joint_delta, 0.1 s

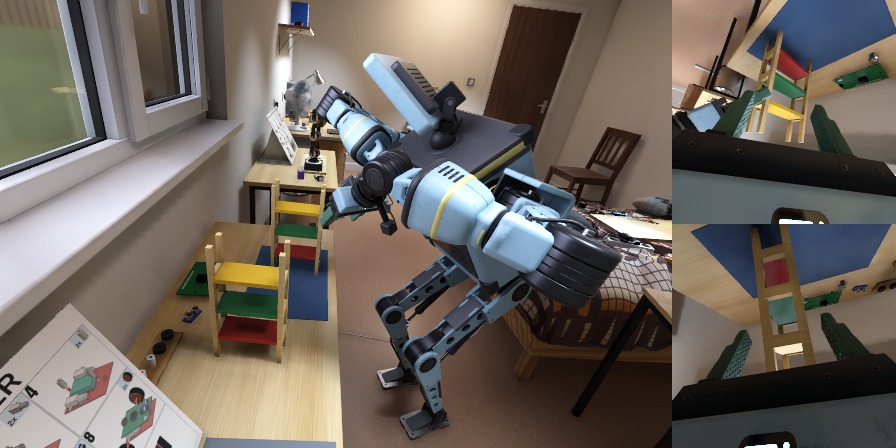R joints 153 5 -102 121 -102 99 -46, 451 -23 193, 65 -26 -72, 36 93 -1, 86. L joints 141 57 -89 118 -63 58 -18, 480 123 247, 14 -65 -74, 98 21 0, 70. Torso joints 279. Base. Camera 749 785 581, -33 -84 -44, -94 32 10

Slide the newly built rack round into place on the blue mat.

R540492537498553514496500 L502500501500501502501500 T498 B500500500
